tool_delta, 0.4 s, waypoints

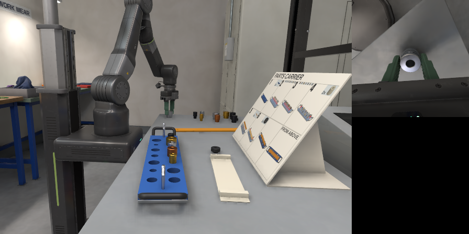R -31 234 1295, 0 100 -1, 56 1 83, 38. Base. Camera 264, 0 20 98, 100 -2 0

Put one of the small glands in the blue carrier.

R500500492500500500489 B500500500
